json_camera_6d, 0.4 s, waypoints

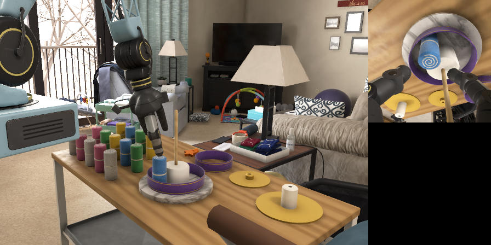R -79 66 1023, 23 94 26, -10 -24 97, 58, tips 0 -42 175, 30 124 157, 0 39 178, -30 124 157. Camera 473, 1 -97 -24
{"arm": {"position": [-0.079, 0.066, 1.023], "rotation": [-0.968, 0.248, -0.034, -0.095, -0.240, 0.966], "gripper": 0.058, "thumb": [0.000, -0.042, 0.175], "index": [0.030, 0.124, 0.157], "middle": [0.000, 0.039, 0.178], "ring": [-0.030, 0.124, 0.157]}}

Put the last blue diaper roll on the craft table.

{"arm": {"position": [-0.078, 0.112, 1.036], "rotation": [-0.968, 0.248, -0.033, -0.095, -0.240, 0.966], "gripper": 0.059, "thumb": [0.000, -0.043, 0.176], "index": [0.030, 0.124, 0.157], "middle": [0.000, 0.040, 0.178], "ring": [-0.030, 0.124, 0.157]}}
